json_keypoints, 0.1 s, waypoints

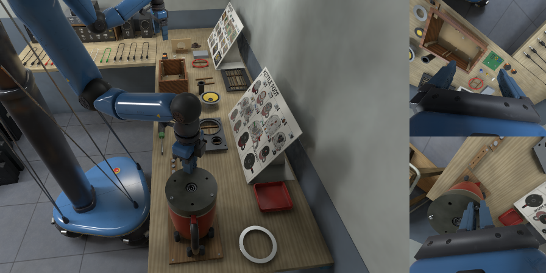R 370 -553 232, 0 0 -100, 76 65 0, 14. L 520 310 270, 0 0 -100, -16 99 0, 94. Base. Camera 229 -1019 841, 27 66 -70, 93 -38 0
{"right": {"points": [370.1, -553.5, 351.9, 357.4, -564.4, 231.9, 383.0, -542.3, 232.0]}, "left": {"points": [519.9, 310.5, 390.0, 510.8, 366.5, 269.9, 529.0, 254.0, 270.1]}, "base": [0.0, 0.0, 0.000]}

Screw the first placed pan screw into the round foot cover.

{"right": {"points": [371.2, -555.2, 350.1, 369.0, -572.0, 230.1, 373.2, -538.3, 230.1]}, "left": {"points": [520.6, 308.6, 390.1, 511.9, 364.9, 270.1, 529.1, 252.2, 270.1]}, "base": [0.0, -0.4, 0.000]}
